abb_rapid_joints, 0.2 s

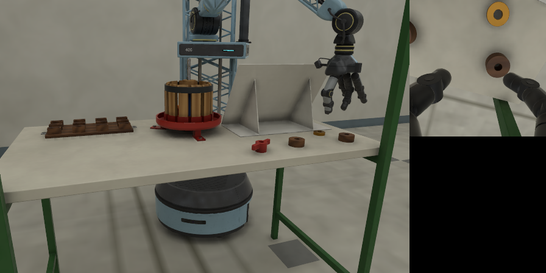R joints -29 63 30 71 -31 55 -73, 636 590 871, -4 1 -100, -73 69 3, 69, tips 0 -48 176, 30 122 159, 0 45 178, -30 123 159. Torso joints 553. Base. Camera 1792 330 1063, -95 -17 -28, -19 98 2
MoveAbsJ [-28.6,62.9,30.3,71.4,-30.9,54.6,-73.5], vmax, fine, tool0;
g_MoveTo 69.4;
Set_thumb [0.0,-47.8,176.1];
Set_index [30.3,122.5,159.0];
Set_middle [0.0,44.9,178.3];
Set_ring [-30.3,122.7,158.9];
Set_torso [553.0];
Set_base [0.0,0.0,0.0];

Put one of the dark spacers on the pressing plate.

MoveAbsJ [-32.2,68.3,29.6,65.4,-31.7,54.3,-73.6], vmax, fine, tool0;
g_MoveTo 69.6;
Set_thumb [0.0,-48.2,176.1];
Set_index [30.3,125.7,155.9];
Set_middle [0.0,45.2,178.4];
Set_ring [-30.3,125.0,157.0];
